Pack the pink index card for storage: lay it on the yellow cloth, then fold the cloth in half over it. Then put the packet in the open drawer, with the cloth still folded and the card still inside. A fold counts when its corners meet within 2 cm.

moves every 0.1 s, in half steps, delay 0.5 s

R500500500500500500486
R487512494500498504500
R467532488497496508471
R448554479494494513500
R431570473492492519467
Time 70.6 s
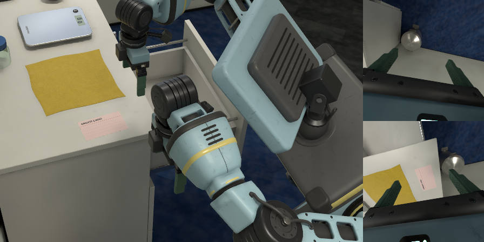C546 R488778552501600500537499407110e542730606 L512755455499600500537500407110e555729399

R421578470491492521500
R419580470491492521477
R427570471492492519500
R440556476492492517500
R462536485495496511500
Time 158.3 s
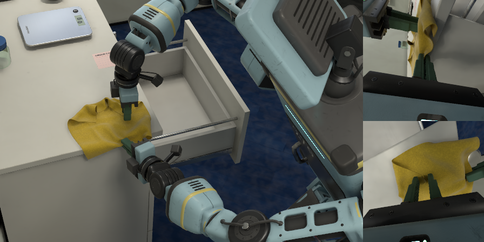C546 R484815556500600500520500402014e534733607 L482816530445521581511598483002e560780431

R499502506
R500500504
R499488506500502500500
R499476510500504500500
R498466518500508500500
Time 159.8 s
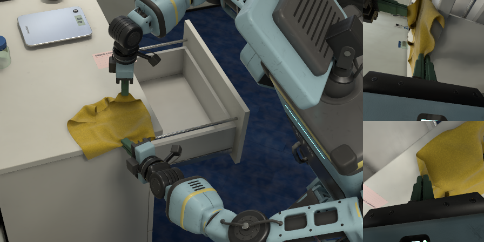C546 R481806573500600499498499400002e545736615 L482816530445521581511598483002e560780431

hold
R500500500
hold
hold
hold
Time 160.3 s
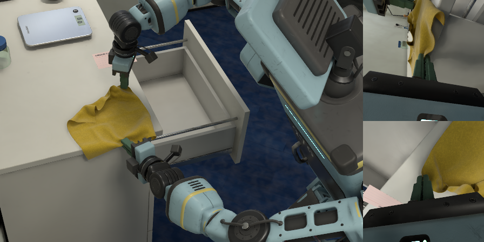C546 R480812584500600499481499402002e548739616 L482816530445521581511598483002e560780431

hold
hold
R500506504500502500500
R501512508500504500500
R501514510500504500500
R501512510500504500523
R501508506
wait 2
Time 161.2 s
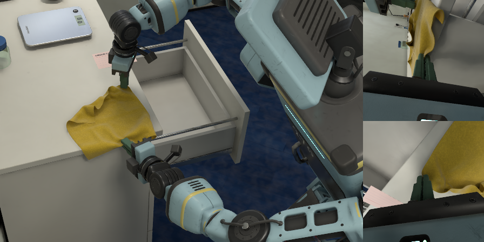C546 R480813584500600500479500402002e548739616 L482816530445521581511598483002e560780431

hold
hold
hold
R500490500
R498478500
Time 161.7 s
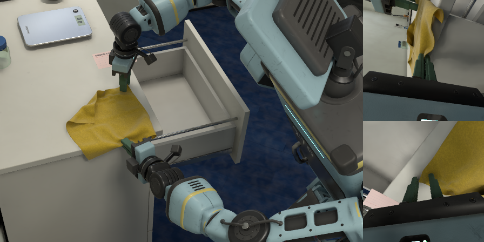C546 R481815586500600499477500403025e548739616 L482816530445521581511598483002e560780431

R497458494
R492444483500496500500
R486446468500480500500
R479460457502462500500
R472478448502446500500
R469494444500434498500e449476470 Le500498500
R467502441500426498500
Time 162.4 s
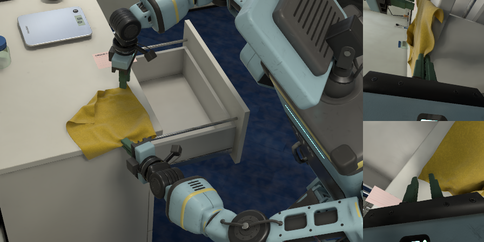C546 R480808585500600499477499403025e549739617 L482816530445521581511598483002e560780431

R469504442500424500500
R467500440500426502500
R469502440500426500500
R467502441500426500500
R467502443500426500497e457494458
